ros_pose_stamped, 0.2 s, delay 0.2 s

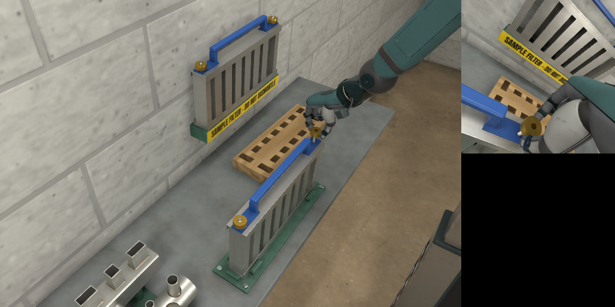R -69 -481 217, 0 1 -100, -29 -96 -1, 12, tips 15 28 124, 15 65 125, 6 44 63. Base. Camera 695 -213 844, -61 -42 -67, -58 82 0
pose: {position: {x: -0.0692, y: -0.4810, z: 0.2172}, orientation: {x: -0.990, y: 0.144, z: 0.001, w: 0.003}}
gripper: {position: 0.0122}
thumb: {thumb_x: 0.0151, thumb_y: 0.0276, thumb_z: 0.1239}
index: {index_x: 0.0150, index_y: 0.0654, index_z: 0.1247}
middle: {middle_x: 0.0064, middle_y: 0.0441, middle_z: 0.0632}
base: {forward: 0.0000, left: 0.0000, turn_left: 0.000}

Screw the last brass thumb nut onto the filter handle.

pose: {position: {x: -0.0695, y: -0.4813, z: 0.2065}, orientation: {x: -0.989, y: 0.145, z: 0.001, w: 0.002}}
gripper: {position: 0.0000}
thumb: {thumb_x: 0.0163, thumb_y: 0.0382, thumb_z: 0.1212}
index: {index_x: 0.0166, index_y: 0.0546, index_z: 0.1218}
